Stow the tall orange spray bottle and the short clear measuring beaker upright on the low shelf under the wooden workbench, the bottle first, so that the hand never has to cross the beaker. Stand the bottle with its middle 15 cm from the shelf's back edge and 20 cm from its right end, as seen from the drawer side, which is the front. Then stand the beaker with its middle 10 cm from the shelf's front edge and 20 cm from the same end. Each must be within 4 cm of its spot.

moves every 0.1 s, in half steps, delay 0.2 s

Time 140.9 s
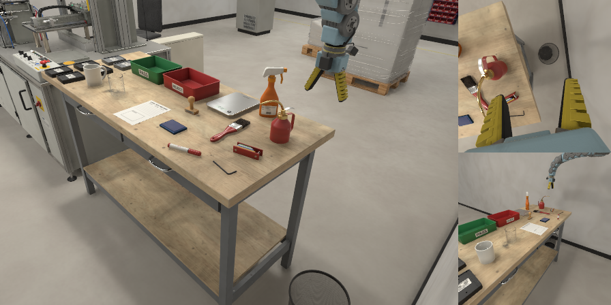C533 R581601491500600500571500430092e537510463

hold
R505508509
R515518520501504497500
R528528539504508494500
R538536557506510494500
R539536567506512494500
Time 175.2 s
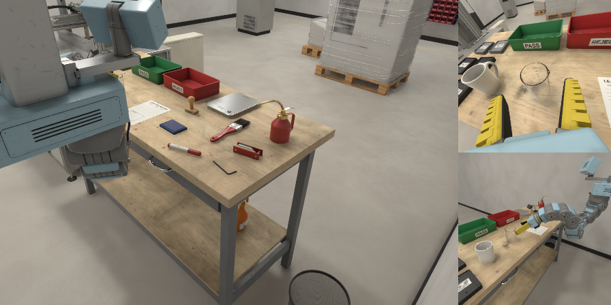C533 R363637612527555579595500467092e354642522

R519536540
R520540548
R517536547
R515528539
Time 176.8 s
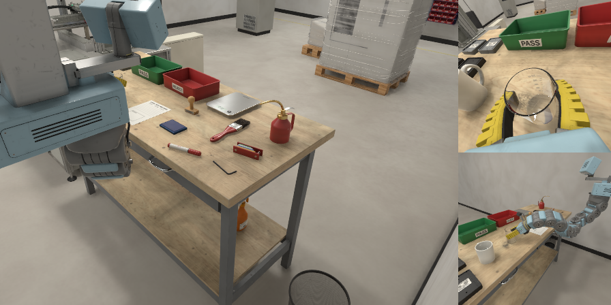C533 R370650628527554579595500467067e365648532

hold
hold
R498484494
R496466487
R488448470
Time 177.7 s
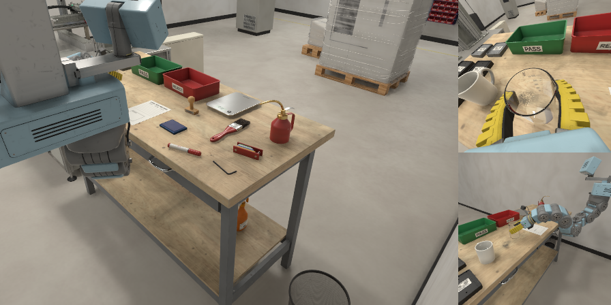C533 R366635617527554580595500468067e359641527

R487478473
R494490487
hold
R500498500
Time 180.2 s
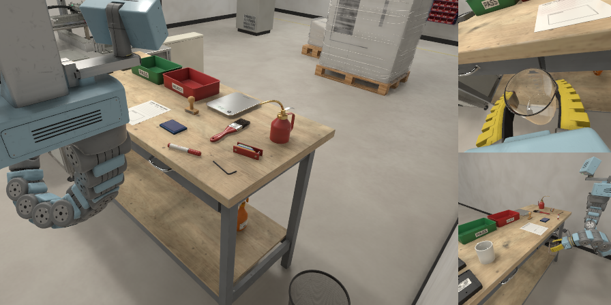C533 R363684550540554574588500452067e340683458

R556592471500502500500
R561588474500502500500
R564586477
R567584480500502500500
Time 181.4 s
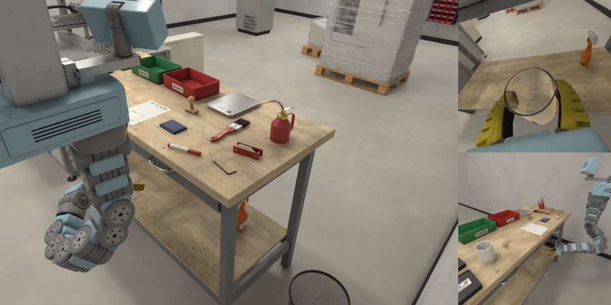C533 R409741538545554571585500447067e373711435

R578574481499502503500
R582572482499504503500
R582570482
R580572480500502500500
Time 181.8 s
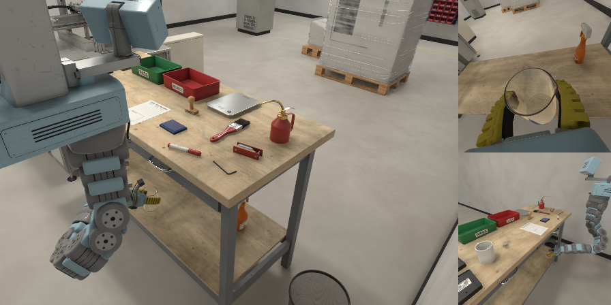C533 R424755535546554570584500445067e381719434

R580572476
R582568475
R584568475498502501500
R584570473
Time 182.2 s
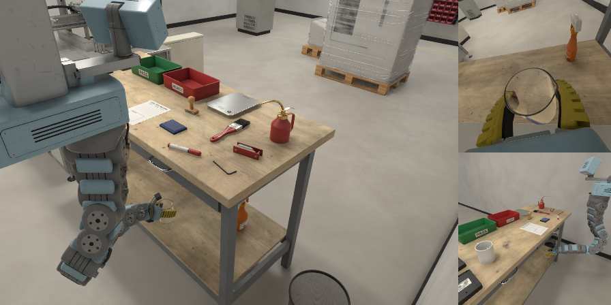C533 R442770531547554570583500444067e394731431

R582568473
R585568470501502502500
R586566468
R584564468
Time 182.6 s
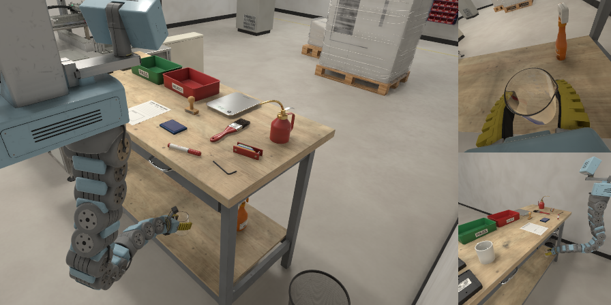C533 R460786525548554569582500443067e410738428

R584564468
R575562471
R559560474
R532560483496502501500
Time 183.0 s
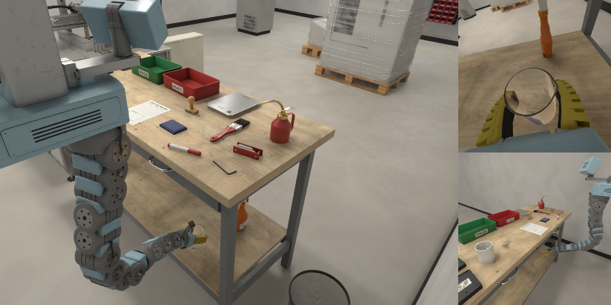C533 R479802519548554569582500443067e424743427

R515556493
R502542499
R499530498
R501514497
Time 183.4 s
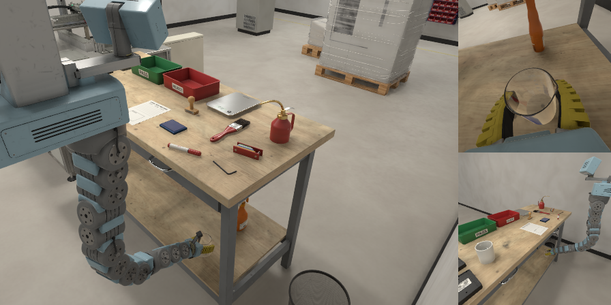C533 R482812518549554569582500442067e423746433

hold
hold
R499504498500500500520
hold
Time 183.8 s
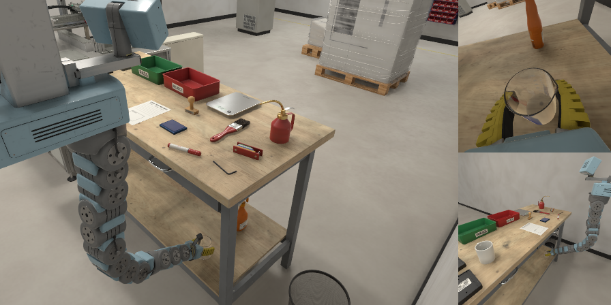C533 R482813518548554569582500443067e424747434

hold
hold
R497498499
R490490489
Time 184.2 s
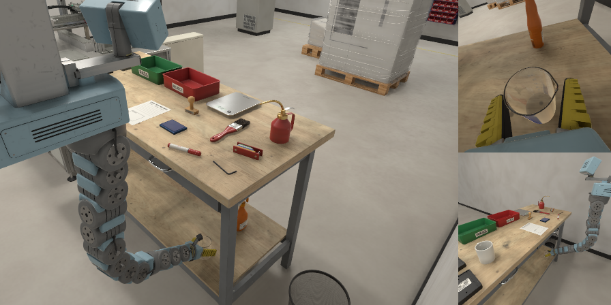C533 R482814517548554569582500443092e424747434

R481482475
R469472456
R458460442
R452458429
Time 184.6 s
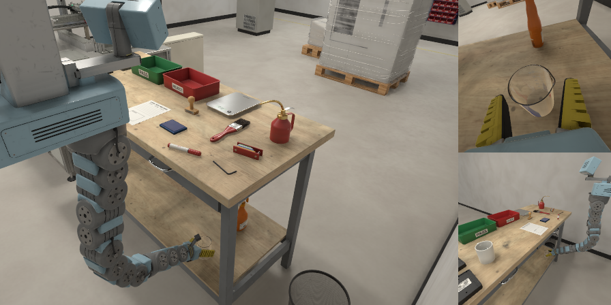C533 R477809510548555568582500443092e421745426

R450456430
R457458438
R464462447
R472472461503498497500
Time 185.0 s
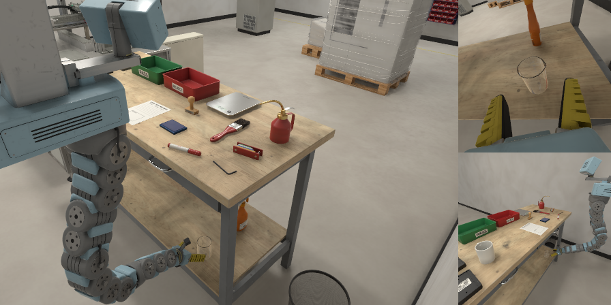C533 R467799496548556568582500443092e413738408

R481480475
R492488488
hold
hold
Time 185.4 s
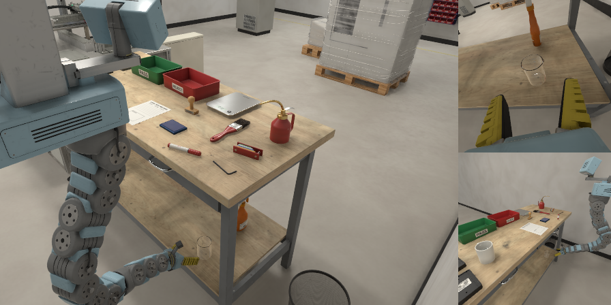C533 R463795491547554569583500444092e408735401

hold
hold
hold
hold
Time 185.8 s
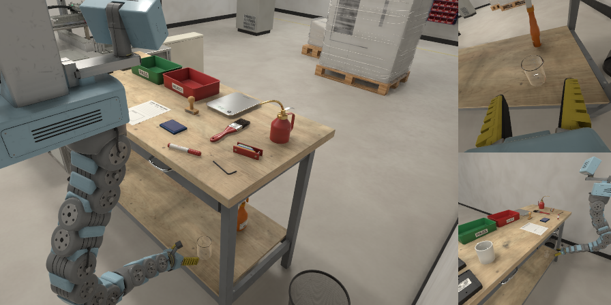C533 R464795491548554569583500443092e408735401

hold
hold
hold
hold
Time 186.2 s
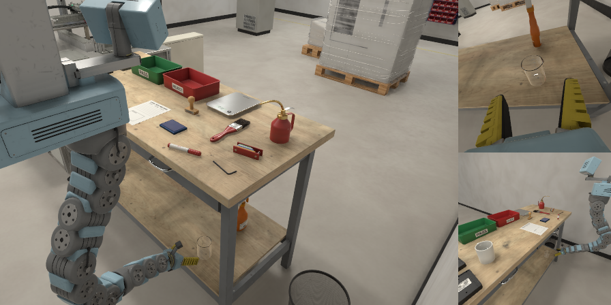C533 R464795491548554569582500443092e408735401

hold
hold
hold
hold
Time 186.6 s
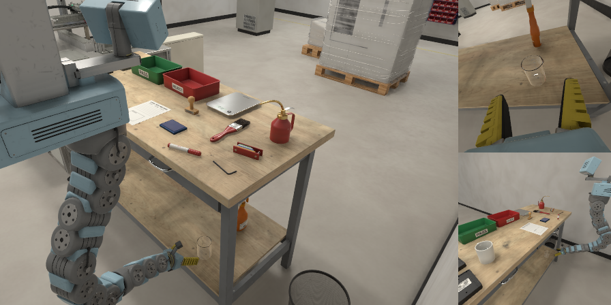C533 R464795491548554569582500443092e408735401

done
